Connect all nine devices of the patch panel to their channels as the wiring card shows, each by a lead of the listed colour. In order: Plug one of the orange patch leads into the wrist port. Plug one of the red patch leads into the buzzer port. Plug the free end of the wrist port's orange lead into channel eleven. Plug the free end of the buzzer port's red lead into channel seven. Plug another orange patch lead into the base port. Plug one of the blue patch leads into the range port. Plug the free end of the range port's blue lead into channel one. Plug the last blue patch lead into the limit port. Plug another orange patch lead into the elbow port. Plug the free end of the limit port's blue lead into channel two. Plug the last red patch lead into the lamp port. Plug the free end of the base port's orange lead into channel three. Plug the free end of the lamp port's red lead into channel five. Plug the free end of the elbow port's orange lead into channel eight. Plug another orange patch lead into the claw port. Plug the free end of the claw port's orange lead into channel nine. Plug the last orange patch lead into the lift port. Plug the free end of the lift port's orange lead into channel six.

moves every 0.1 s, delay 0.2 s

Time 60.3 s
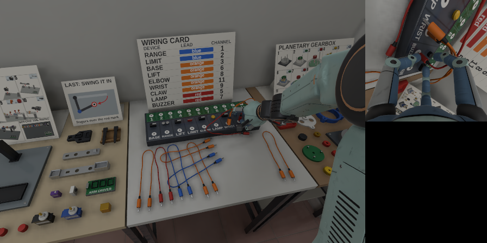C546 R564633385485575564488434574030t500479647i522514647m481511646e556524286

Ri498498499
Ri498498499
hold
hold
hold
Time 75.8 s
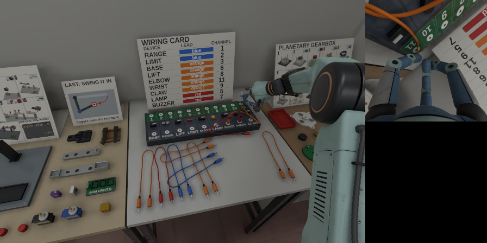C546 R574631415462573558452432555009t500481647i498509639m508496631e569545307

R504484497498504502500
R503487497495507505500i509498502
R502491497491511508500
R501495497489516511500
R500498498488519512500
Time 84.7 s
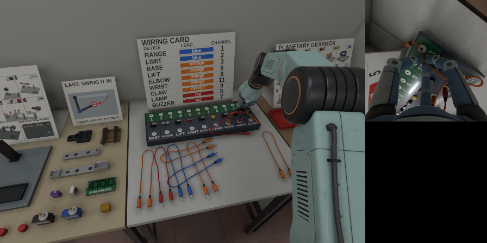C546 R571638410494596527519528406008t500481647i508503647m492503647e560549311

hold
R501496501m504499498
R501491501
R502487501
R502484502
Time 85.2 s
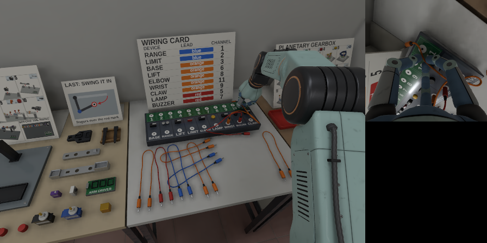C546 R571637410494596527519528406008t500481647i508503646m492503646e560549311

R503481502
R504478502
R504476502
R504475502
R505475500
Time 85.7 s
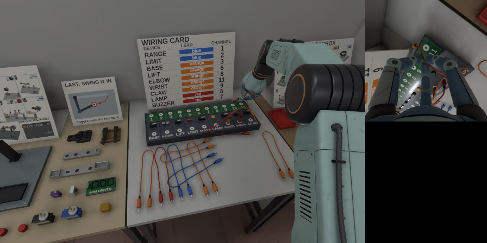C546 R573627411494596527519528406008t500481647i508503646m492503646e560547310

R505473497
R504471493
R504470492
R503475492
R503480493
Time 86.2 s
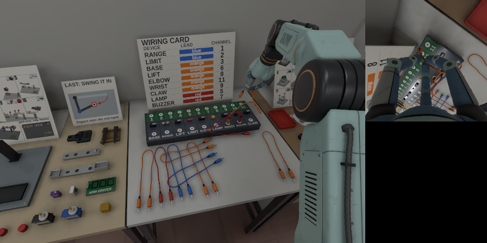C546 R575612409494596528519528406008t500481647i508503646m492503646e561543307

R502489496
hold
hold
hold
hold
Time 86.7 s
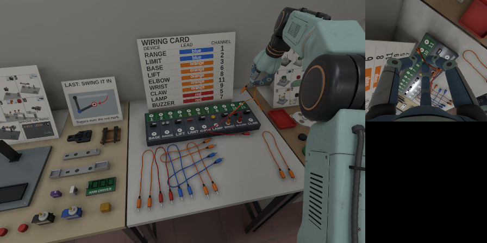C546 R576605407494596527519528406008t500481647i508503646m492503646e561540304

R503498490500492500500
R505495479500483500500
R507494471500478500500
R508494467500474500500
R507496467500472500500
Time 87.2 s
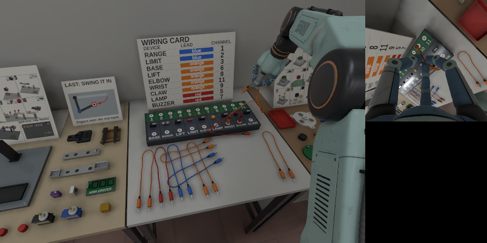C546 R577603401489596526534528410008t500481647i508503646m492503646e562537301

R506498468499472500500
R504501470499472500500
R502503472500473500500
R502504471499473500500
R501504471499472500500
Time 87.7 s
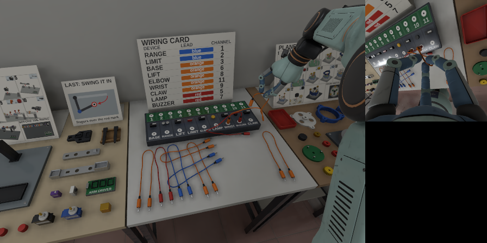C546 R580602383478596518575528440008t500481647i508503646m492503646e563529292

R498507472499472500500
R495511473500473500500
R492517474500473500500
R489522475499473500500
R487524476499472500500
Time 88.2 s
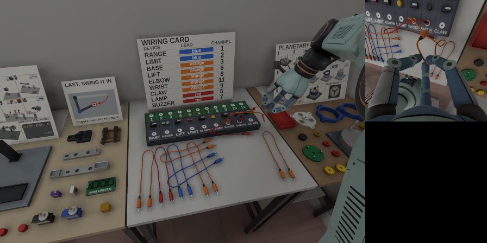C546 R579607367472596504595528486008t500481647i508503646m492503646e563525286

R487525476500473500500
R486525477500474500500
R487524479499477500500
R489523485499482500500
R492522490500488500500
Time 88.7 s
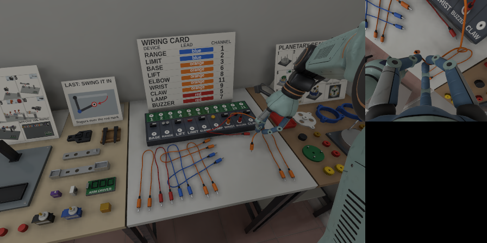C546 R571620353474596490590528534008t500481647i508503646m492503646e560523285

R496520495500492500500
R501519499500495500500
R506520503
R510519504
R513518505
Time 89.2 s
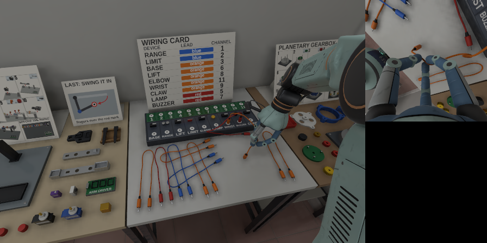C546 R569632350476596485582528550008t500481647i508503646m492503646e559525288

R513518506
R513518507
R513516507
R512514506
R510511504
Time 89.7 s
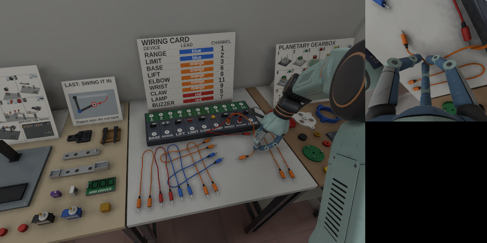C546 R576642353476596485582528550008t500481646i508503646m492503646e563531295

R506506502
hold
R500500500
hold
hold
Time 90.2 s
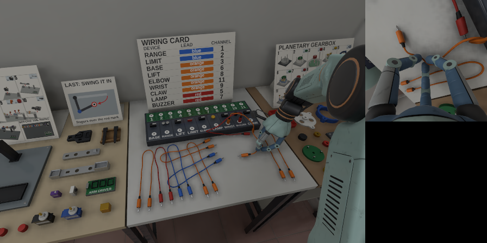C546 R580646354476596485582528550008t500481646i508503646m492503646e566534298

hold
hold
hold
hold
hold
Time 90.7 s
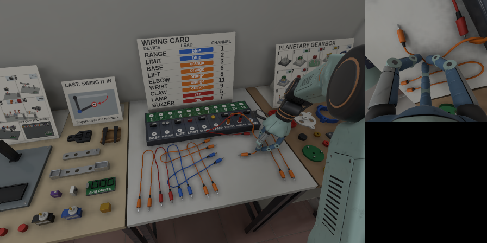C546 R580646354476596485582528550008t500481646i508503646m492503646e566534298

hold
hold
hold
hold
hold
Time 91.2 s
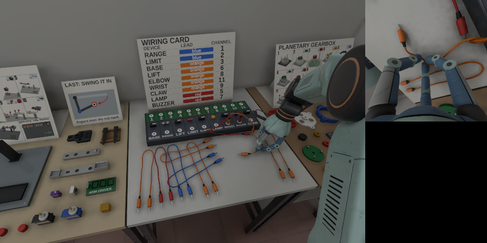C546 R580646354476596485582528550008t500481646i508503646m492503646e566534298

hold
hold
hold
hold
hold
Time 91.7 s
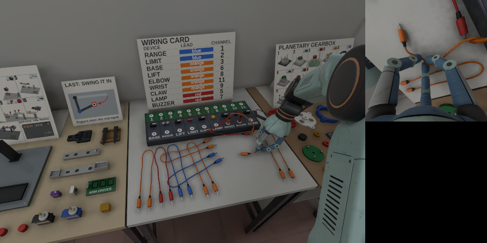C546 R580646354476596485582528550008t500481646i508503646m492503646e566534298

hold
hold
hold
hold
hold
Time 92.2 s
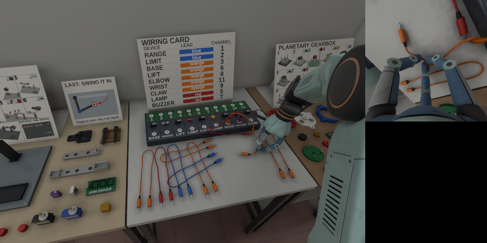C546 R580646354476596485582528550008t500481646i508503646m492503646e566534298

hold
R502503501
R503506501
R503505500
hold
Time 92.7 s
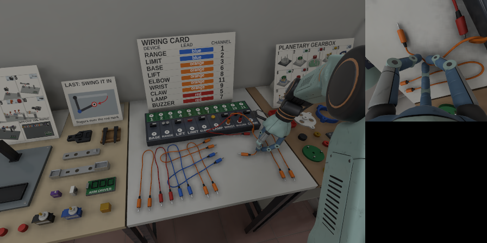C546 R580647354476596485582528550008t500481646i508503646m492503646e566535298

R500500500
hold
hold
Rt500499500i510508500m490508500
Rt500498500i513510500m487510500
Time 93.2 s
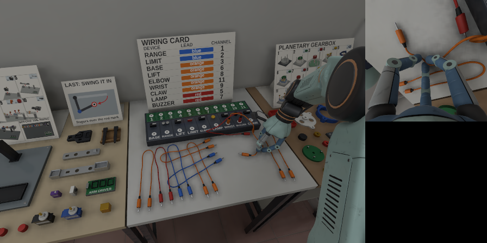C546 R581648354476596485582528550008t500481646i508503646m492503646e567535299

Ri514511500m485511500
Rm492505501
Ri506505501
Ri504503501m498501501
Rm498501501
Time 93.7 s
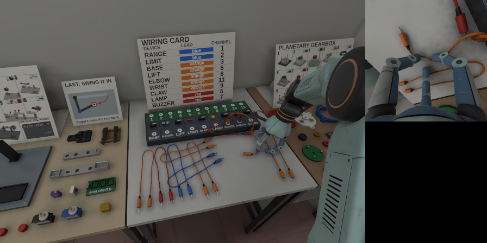C546 R581647354476596485582528550029t500479646i520512645m480512646e567535299

Rm499501501
Ri501501502m499501502
hold
Ri500500502m499500502
hold
Ri500500501m500500501
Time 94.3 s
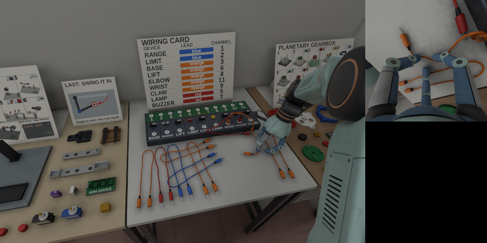C546 R581647354476596485582528550029t500479646i521512646m481511647e567535299

R500501500t500502500i497498500m502499500
R500497500t500504499i494497498m506497498
R501490500t500509496i488493494m513493493
R503482501t500513494i484491491m517490490
R504478502500501501500t500498501i502501501m498501501
R503480500499505505500
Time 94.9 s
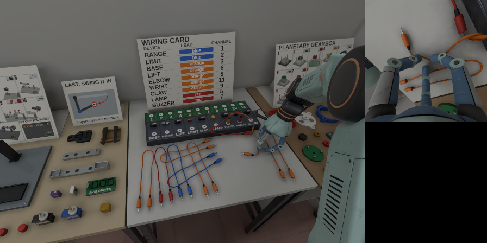C546 R581645354476596485582528550018t500483645i515509645m486508645e566534298

R502486498497509509500m490506506
R501496495496513514500
R498505492496516518500i501501501
R498508490496518520500
R498508490495518520500
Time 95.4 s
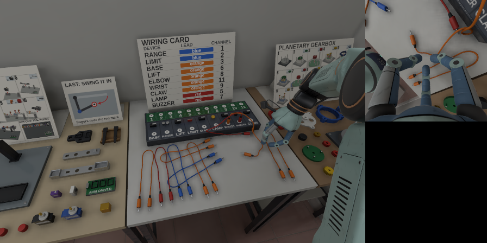C546 R582637354462592486584540538021t500482646i516509646m484509646e570534296

R497508491495518520500
R497509491495518519500
R498508492496516517500
R499506494497512514500
R499503496498507508500
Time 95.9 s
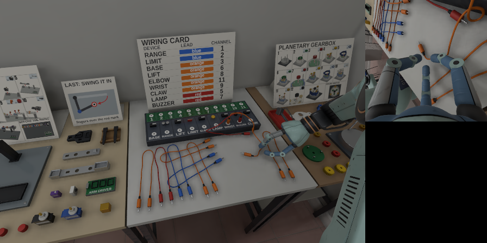C546 R579640349429570499570571505022t500481646i516510646m484509647e581540298

hold
hold
hold
hold
R491502499500506502500
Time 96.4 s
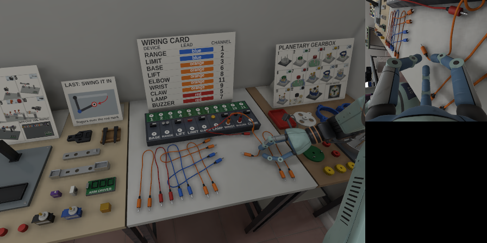C546 R578642347420560506560580495022t500481646i516510646m484509647e585542298

R481504498501512503500
R477505497501513503500
R478505497501513503500
R485508499500508502500
R492510500
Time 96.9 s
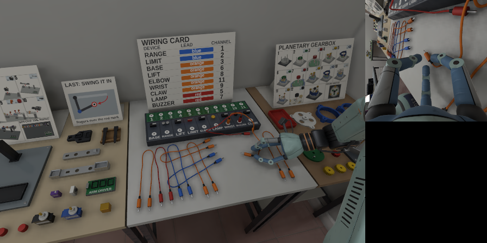C546 R570643347420557520555582486022t500481646i516510646m484509647e583539297

R497510501
R499507501
R499504500
R499503500m500502500
R499503500i501503501m500503500
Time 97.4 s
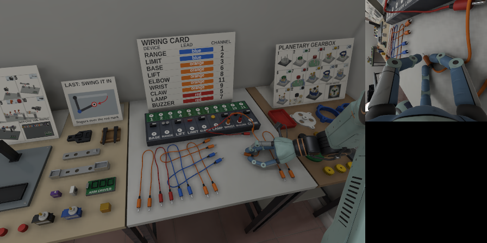C546 R567647347420556523554583484020t500481646i516507646m484507646e582540298

Ri501504501m499504501
Ri501505502m499505501
Ri501506502m499506502
Ri490498500m510497500
Ri482493490m516494492
Ri483494490m515494492
Ri487497491m512498493
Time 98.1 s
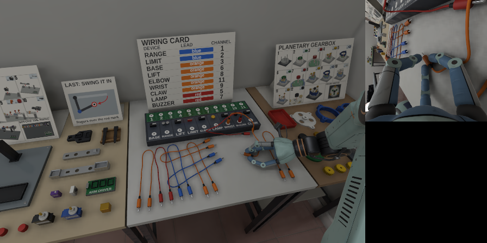C546 R567648347421556523554583484015t500481646i513505646m487505646e582540298

Ri489501494m511501495
hold
hold
hold
hold
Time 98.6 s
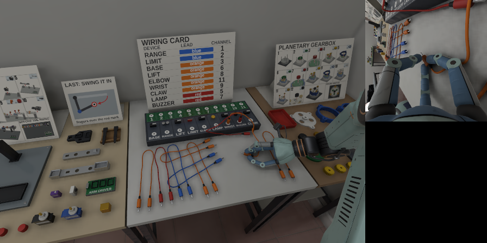C546 R567648347420556523554583484013t500481646i511503643m488503645e582540298

hold
R500493501501500500500
R500486502503499499500
R500479504506497496500
R501474508510494493500
R501473513514490490500
R501473517518488488500
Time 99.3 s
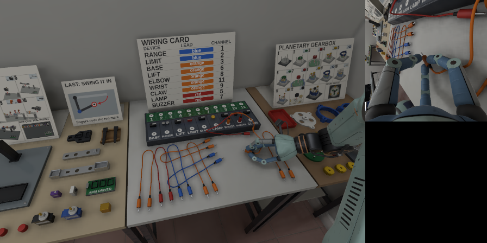C546 R567642348422557524556582489013t500481646i511503643m488504645e579536295

R500474518519487487500
R501476518519487487500
R501478519519486487500
R501479520519486487500
R501480520519486487500
